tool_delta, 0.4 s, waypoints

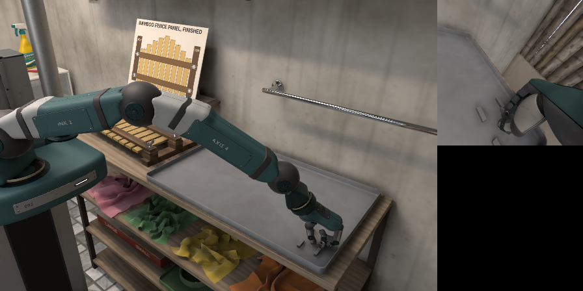R 268 631 682, 4 99 13, 96 0 -28, 13, tips 15 27 124, 15 66 126, 7 43 74. Base. Camera 650, 0 46 89, 100 0 0

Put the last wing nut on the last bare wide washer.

R499500501500500500494t500504500i500494500m500500500 B500500500
